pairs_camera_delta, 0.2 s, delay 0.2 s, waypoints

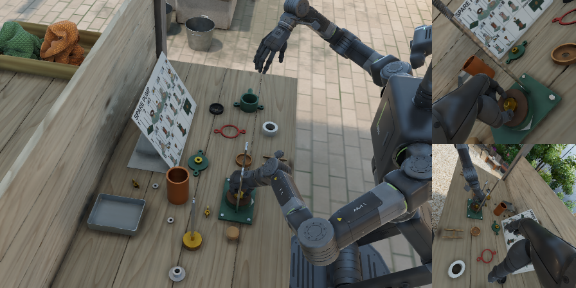R 210 -294 1571, -12 74 66, -65 44 -62, 96, tips 15 -12 123, 21 106 124, 4 106 125, -13 107 122, -28 104 102. L 81 171 1506, -12 68 72, 91 37 -20, 16, tips 15 -23 124, 16 -67 125, 7 -42 67, -10 -42 59, -22 -41 53. Base. Camera 2000, 6 -70 -71

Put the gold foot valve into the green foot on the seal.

R: position x=+0 y=+0 z=+0 thumb thumb_x=+0 thumb_y=+0 thumb_z=+0 index index_x=+0 index_y=+0 index_z=+0 middle middle_x=+0 middle_y=+0 middle_z=+0 ring ring_x=+0 ring_y=+0 ring_z=+0 little little_x=+0 little_y=+0 little_z=+0 | L: position x=+1 y=-11 z=-11 rotation rx=+0.2 ry=+0.2 rz=-0.1 grip=-3 thumb thumb_x=+0 thumb_y=-4 thumb_z=+0 index index_x=+0 index_y=-1 index_z=+0 middle middle_x=+0 middle_y=-1 middle_z=+7 ring ring_x=+0 ring_y=+1 ring_z=+5 little little_x=+1 little_y=+1 little_z=+5 | base forward=+1 left=+1 turn_left=+0.0
